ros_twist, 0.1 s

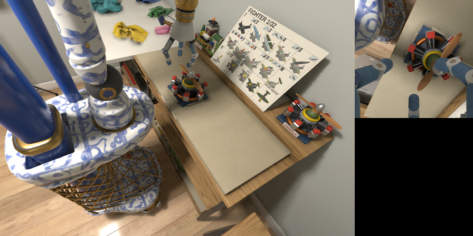R 351 42 1066, 0 0 -100, 100 -3 0, 70, tips 0 -43 147, 37 21 146, -37 21 146. Base. Camera 36 -443 1451, 36 49 -80, 88 -47 10

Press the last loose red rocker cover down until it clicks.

twist: {linear: {x: 0.008, y: 0.001, z: 0.027}, angular: {x: 0.00, y: 0.00, z: 0.00}}
gripper: {position: 0.070}
thumb: {thumb_x: 0.000, thumb_y: 0.000, thumb_z: 0.000}
index: {index_x: 0.000, index_y: 0.000, index_z: 0.000}
middle: {middle_x: 0.000, middle_y: 0.000, middle_z: 0.000}
cmd_vel: {linear: {x: 0.000, y: 0.000}, angular: {z: 0.00}}
